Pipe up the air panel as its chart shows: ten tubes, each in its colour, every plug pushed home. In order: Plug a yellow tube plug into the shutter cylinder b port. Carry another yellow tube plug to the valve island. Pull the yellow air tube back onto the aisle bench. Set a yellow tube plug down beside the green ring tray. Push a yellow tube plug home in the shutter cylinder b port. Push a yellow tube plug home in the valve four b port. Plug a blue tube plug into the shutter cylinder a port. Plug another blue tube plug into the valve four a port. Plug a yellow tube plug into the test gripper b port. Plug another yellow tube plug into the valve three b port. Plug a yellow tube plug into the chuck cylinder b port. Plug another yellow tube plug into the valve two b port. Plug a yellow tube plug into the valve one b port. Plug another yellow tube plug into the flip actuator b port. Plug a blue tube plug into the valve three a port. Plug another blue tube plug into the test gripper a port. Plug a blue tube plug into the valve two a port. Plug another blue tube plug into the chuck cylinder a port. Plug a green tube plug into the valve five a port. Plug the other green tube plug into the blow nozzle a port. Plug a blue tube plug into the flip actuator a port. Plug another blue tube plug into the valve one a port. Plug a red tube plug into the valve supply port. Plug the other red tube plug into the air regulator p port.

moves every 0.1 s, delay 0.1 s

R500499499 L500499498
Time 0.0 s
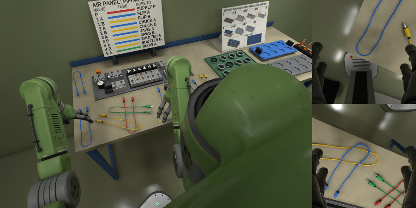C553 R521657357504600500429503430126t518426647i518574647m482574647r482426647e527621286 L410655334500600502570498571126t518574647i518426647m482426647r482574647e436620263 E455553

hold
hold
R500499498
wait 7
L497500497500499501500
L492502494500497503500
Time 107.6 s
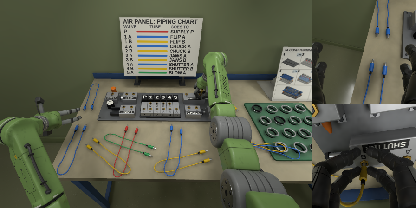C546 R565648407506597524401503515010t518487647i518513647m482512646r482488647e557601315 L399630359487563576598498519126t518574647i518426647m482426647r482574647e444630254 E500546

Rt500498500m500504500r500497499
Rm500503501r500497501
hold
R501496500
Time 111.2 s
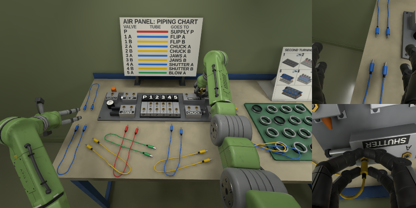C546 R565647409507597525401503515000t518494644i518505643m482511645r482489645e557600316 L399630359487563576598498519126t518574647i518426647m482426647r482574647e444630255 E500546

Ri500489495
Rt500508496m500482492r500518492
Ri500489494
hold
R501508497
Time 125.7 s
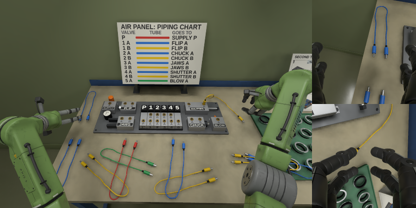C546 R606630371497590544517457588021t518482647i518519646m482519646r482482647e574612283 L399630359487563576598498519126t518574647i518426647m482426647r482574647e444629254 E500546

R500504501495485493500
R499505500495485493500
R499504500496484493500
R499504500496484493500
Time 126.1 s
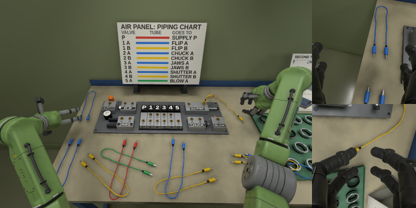C546 R606633371497593538493462592021t518482647i518519646m482519646r482482647e575611285 L399630359487563576598498519126t518574647i518426647m482426647r482574647e444629254 E500546

R500504500496484494500
R500505501496484494500
R500505500495484494500
R500504500495484494500e502501510 Le500499501
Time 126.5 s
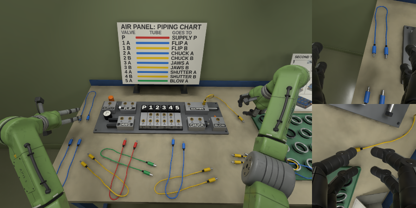C546 R606635372498595531468470590021t518482647i518519646m482519646r482482647e575610288 L399630359487563576598498519126t518574647i518426647m482426647r482574647e444629254 E500546

R500504500496484494500
R500505500496484495500
R500505500496484495500
R501505500495484495500
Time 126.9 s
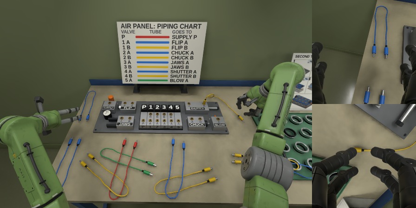C546 R607637372499597525445479581021t518482647i518519646m482519646r482482647e576609292 L399629359487563576598498519126t518574647i518426647m482426647r482574647e444628254 E500546

R501505501495484496500
R502504501496484496500
R502505500496483496500
R502506500496483496500
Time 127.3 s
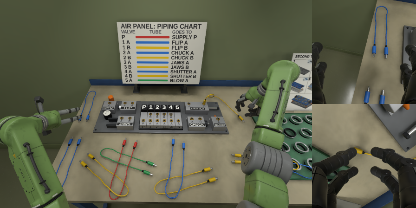C546 R607640372500598518427488567021t518482647i518519646m482519646r482482647e577608295 L399629359487563576598498519126t518574647i518426647m482426647r482574647e444628254 E500546

R502505500496483497500
R502505500496483497500
R502505500496483497500
R502506500496483497500
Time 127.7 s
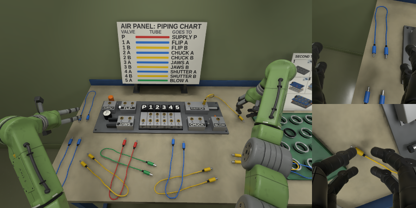C546 R608642372501599512412495547021t518482647i518519646m482519646r482482647e578607298 L399629359487563576598498519126t518574647i518426647m482426647r482574647e444628254 E500546

R503506500495484498500
R503505500495483498500
R503505501496483498500
R503506500496483499500
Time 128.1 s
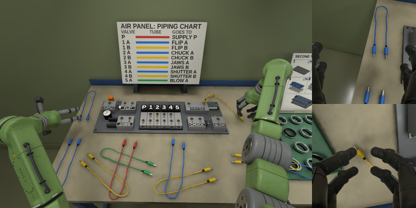C546 R610645372502600505403501524021t518482647i518519646m482519646r482482647e579606301 L399629359487563576598498519126t518574647i518426647m482426647r482574647e444628254 E500546

R503506500496483499500
R503506500496483499500
R503506500496483499500
R504505500496483500500
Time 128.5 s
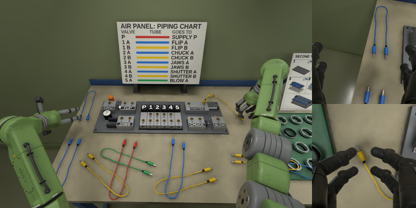C546 R611648372503600500400503499021t518482647i518519646m482519646r482482647e580605304 L399629359487563576598498519126t518574647i518426647m482426647r482574647e444628254 E500546

R504505500497484500500
R504505500497486500500
R502504499497489500500
R501502499498492500500
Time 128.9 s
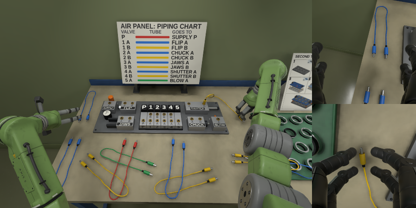C546 R614651372503600495403502476021t518482647i518519646m482519646r482482647e582603307 L399629359487563576598498519126t518574647i518426647m482426647r482574647e444628254 E500546

hold
R500499499
hold
hold
R499504499 Le501495499
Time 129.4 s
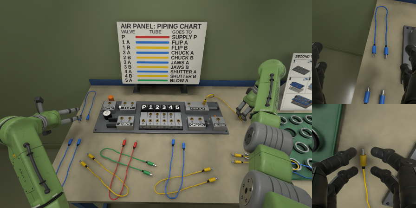C546 R614652372503600493405501469021t518482647i518519646m482519646r482482647e582603308 L399629359487563576598498519126t518574647i518426647m482426647r482574647e444628254 E500546

R499509499
R500512499
R500512499
R500511500
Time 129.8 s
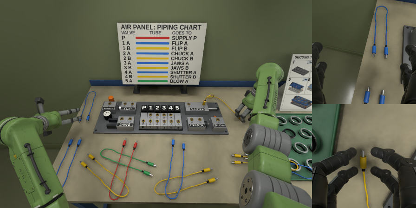C546 R614656372503600493405501469021t518482647i518519646m482519646r482482647e582605308 L399630359487563576598498519126t518574647i518426647m482426647r482574647e444628254 E500546

R500510500
R499505499
R499501498
hold
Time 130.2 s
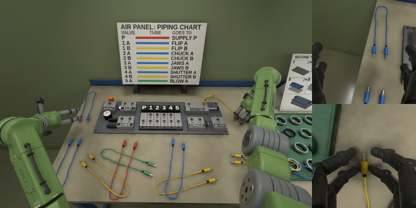C546 R614660373503600493405501469021t518482647i518519646m482519646r482482647e582607308 L399630359487563576598498519126t518574647i518426647m482426647r482574647e444628253 E500546

hold
Rt500505500i500496500m500495500r500505500
hold
Rt500505500i500496500r500505500
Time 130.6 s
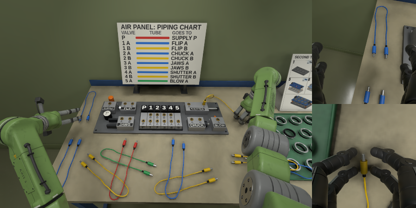C546 R614660373503600493405501469015t518485647i518516646m482516647r482484647e582607308 L399630359487563576598498519126t518574647i518426647m482426647r482574647e444628254 E500546

Rt500504500i500495500m500495500r500505500
Rt500501500i500499500m500499500r500501500
Rt500504499i500494498m500494498r500506498
Rt500504498m500494497r500507497
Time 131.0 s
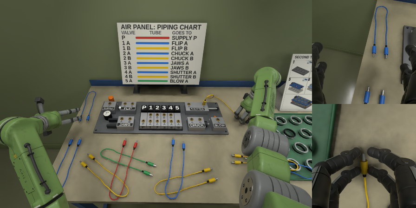C546 R614660373503600493405501469009t518488647i518513646m482513647r482487647e582607308 L399630359487563576598498519126t518574647i518426647m482426647r482574647e444628254 E500546

Rt500504498i500494498m500493497r500507497
Rt500502499i500497499m500494498r500507498
hold
hold
R499496499500504499500
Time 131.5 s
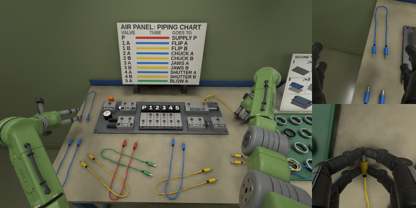C546 R614660373503600493405501469000t518492645i518508644m482512646r482488646e582607308 L399630359487563576598498519126t518574647i518426647m482426647r482574647e444628254 E500546

R498493499500507499500
R497490498500511499500
R497490498500515500500
R497493498500517500500
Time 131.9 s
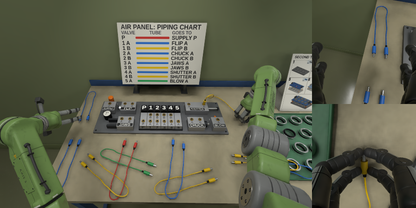C546 R613658372504600493402502481000t518492645i518508644m482512646r482489646e581605307 L399630359487563576598498519126t518574647i518426647m482426647r482574647e444628253 E500546

R497495499500517499500
R496498498500517499500
R496498499501518499500
R496499498500518499500
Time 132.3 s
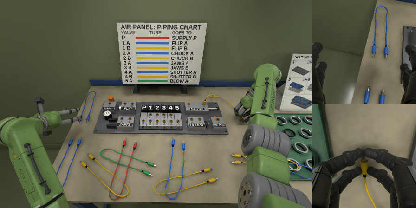C546 R612656372503600492400503503000t518492645i518508644m482512646r482489646e581604307 L399630359486563576598498519126t518574647i518426647m482426647r482574647e444628254 E500546

R496498498500518499500
R496498499501518499500
R496498499501518499500
R496498498500517500500
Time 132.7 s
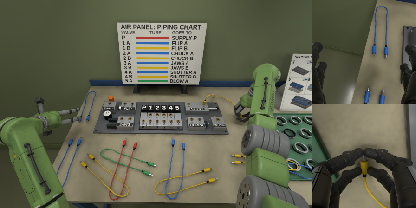C546 R611656372502600492404505529000t518492645i518508644m482512646r482489646e580604306 L399630359487563576598498519126t518574647i518426647m482426647r482574647e444628254 E500546

R496498498500517500500
R496498499501518499500
R495499499501518499500
R495498499501517499500
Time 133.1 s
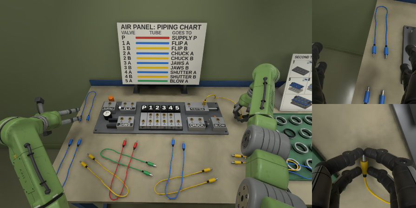C546 R609656373501600492415505553000t518492645i518508644m482512646r482489646e579603306 L399630359487563576598498519126t518574647i518426647m482426647r482574647e444628254 E500546

R496499499501517500500
R496500498500518500500
R496499498500518500500
R496498499501518499500e498502499 Le500499501
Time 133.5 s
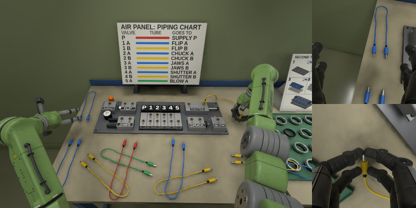C546 R607656373500600493431505573000t518492645i518508644m482512646r482489646e578603305 L399630359487563576598498519126t518574647i518426647m482426647r482574647e445628254 E500546

R497499499501518499500
R497499498501517500500
R497498498501517500500
R498499498501518500500
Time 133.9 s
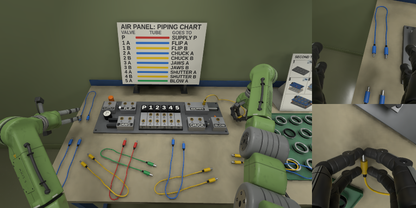C546 R606655373499600494452505588000t518492645i518508644m482512646r482489646e577603304 L399630359487563576598498519126t518574647i518426647m482426647r482574647e445627253 E500546

R498499499501518500500
R498499499501518500500
R498499499501517500500
R499499499500517500500
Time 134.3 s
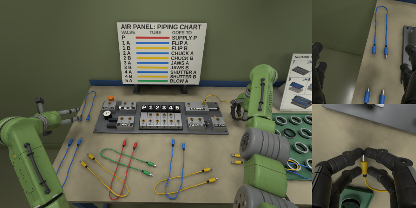C546 R605655373498600496477504597000t518492645i518508644m482512646r482489646e576602303 L399630359487563576598498519126t518574647i518426647m482426647r482574647e445628253 E500546

R499499499500518500500
R499499499501518500500
R500499499501518500500
R500499499501518500500
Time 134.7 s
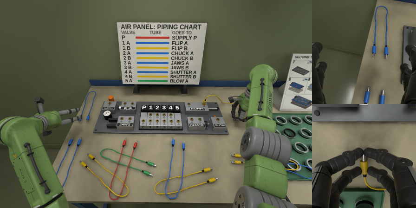C546 R605655373497600497502503600000t518492645i518508644m482512646r482489646e576601302 L399630359487563576598498519126t518574647i518426647m482426647r482574647e445628253 E500546

R500499499500517500500
R500500499500517500500
R501499500501518500500
R501500500501518500500
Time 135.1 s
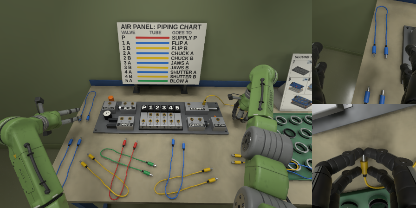C546 R605655374496600498528503596000t518492645i518508644m482512646r482489646e576599302 L399630359487563576598498519126t518574647i518426647m482426647r482574647e445628254 E500546

R501500499501518500500
R501499500501517500500
R501499500500517500500
R501499500500518500500
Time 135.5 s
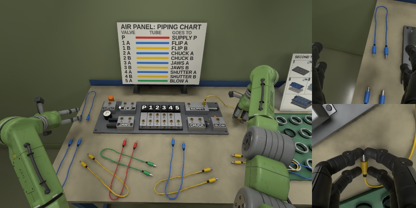C546 R606655374496600500551502586000t518492645i518508644m482512646r482489646e576598302 L399630359487563576598498519126t518574647i518426647m482426647r482574647e445628253 E500546

R500500500501518500500
R501501500501518500500
R501501500501518500500
R501500500501517501500
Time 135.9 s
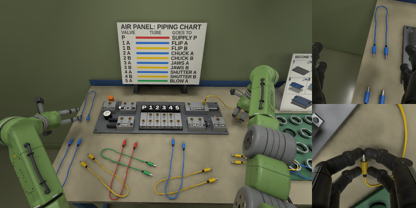C546 R606656375496600502572501569000t518492645i518508644m482512646r482489646e576597302 L399630359487563576598498519126t518574647i518426647m482426647r482574647e445628253 E500546

R501500500501517501500
R502500500501518500500
R502501499501518500500
R502501499501518501500
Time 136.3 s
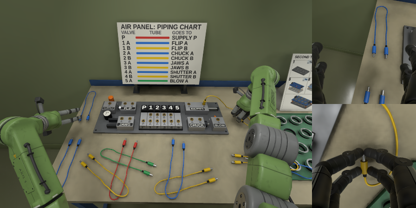C546 R608656376496600504589501546000t518492645i518508644m482512646r482489646e577596301 L399630359487563576598498519126t518574647i518426647m482426647r482574647e445628253 E500546

R501501499501517501500
R501501500501517501500
R502501499501518501500
R502503499501517500500
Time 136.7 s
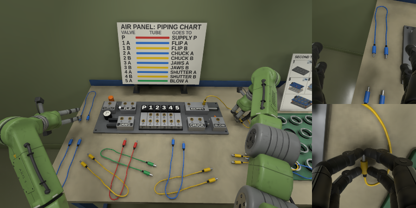C546 R608657376496600506597502525000t518492645i518508644m482512646r482489646e577595301 L399630359487563576598498519126t518574647i518426647m482426647r482574647e445628253 E500546

R502505499502514500500
R501505499502511501500
R501504498501508501500
R500502498500505500500
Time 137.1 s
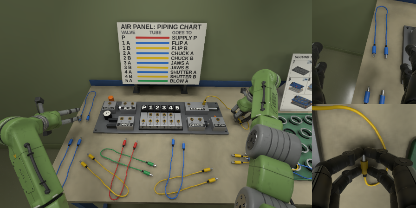C546 R610659376497600509600503504000t518492645i518508644m482512646r482489646e577595300 L399630359487563576598498519126t518574647i518426647m482426647r482574647e445628253 E500546

R500500499
hold
hold
hold
R500499498503500500500r500505498
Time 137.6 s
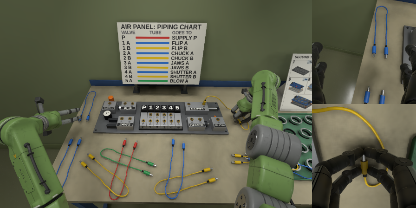C546 R610660376497600509600503500000t518492645i518508644m482512646r482489646e577595300 L399630359487563576598498519126t518574647i518426647m482426647r482574647e445628254 E500546

R500499498506500500500i500501500m500495498e498514489 Le500499501
R500498497509500500500t500499500
R499498497511499500500t500499501m500496499r500504499
R499498496513500500500i500501501e494522477 Le500499501
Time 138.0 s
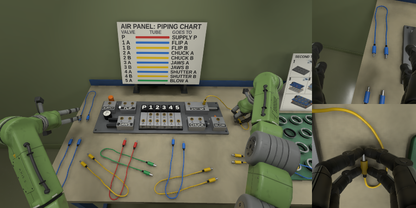C546 R610659376497599517600503500000t518492645i518508644m482512646r482489646e576599296 L399630359487563576598498519126t518574647i518426647m482426647r482574647e445627253 E500546

R499498496514500500500
R500498496513500500500r500504498
R500499497513500500500t500498501i500502501m500498500r500501500
R500499497513500500500
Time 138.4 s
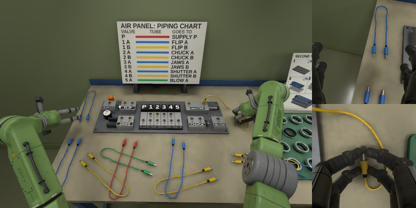C546 R610657375497594535600503501002t518491646i518509645m482512646r482488647e574607286 L399629359487563576598498519126t518574647i518426647m482426647r482574647e445626254 E500546

R500499497514500500500i500501501
R500499497514500501500m500497500
R500500497513500501500
R500500496513500500500r500502499
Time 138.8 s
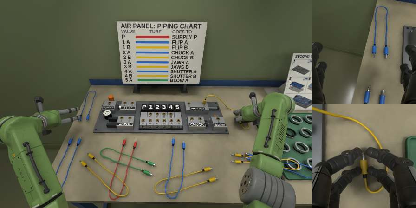C546 R610656375497585552600503501005t518490647i518511646m482512647r482488647e571614277 L399629360487563576598498519126t518574647i518426647m482426647r482574647e445626254 E500546

R499501496513500500500
R499501496514500500500m500497499r500503499
R500501497514500500500
R500501496513499500500
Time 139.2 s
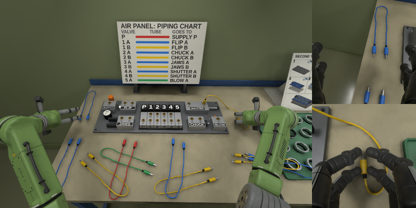C546 R610655375497574567600502501005t518490647i518511646m482512647r482488647e568620268 L399629360487563576598498519126t518574647i518426647m482426647r482574647e445626254 E500546

R500502496513500500500r500504499
R499502497514500500500m500496498
R500502497514500500500
R500502496513500500500
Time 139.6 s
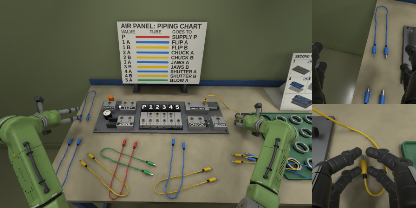C546 R610655374497560580600502502005t518490647i518511646m482512647r482488647e564626261 L399629360487563576598498519126t518574647i518426647m482426647r482574647e445626254 E500546

R500502496513500501500
R500502497514500501500r500505498
R500502497514500500500
R500502497513500500500
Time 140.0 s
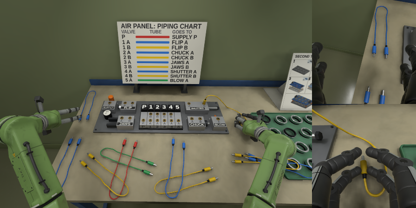C546 R610654373497543590600502502005t518490647i518511646m482512647r482488647e562631256 L399629360487563576598498519126t518574647i518426647m482426647r482574647e445626254 E500546

R500502497512500500500m500496498
R500502497509500500500
R500502498507500500500
Rm500496499r500505499
